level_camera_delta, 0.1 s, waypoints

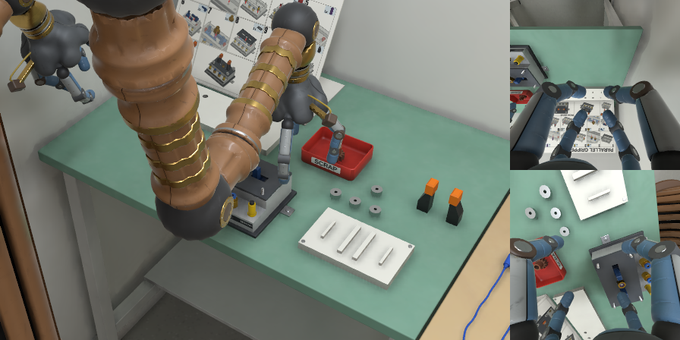R 71 984 1179, -1 100 -1, -99 0 16, 143, tips 0 -84 179, 74 0 179, 0 78 179, -76 0 179. L -333 881 1280, 26 88 39, -94 33 -12, 50, tips 0 35 179, 35 0 179, 0 -35 179, -34 0 179. Base. Camera 1102, 0 66 75, 100 0 0

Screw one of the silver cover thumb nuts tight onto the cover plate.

R547500501500479500475t500511500i484500500m500485500r515500500 L500500500500499500499t500500499i500500500m500500500r500500500 B500500500
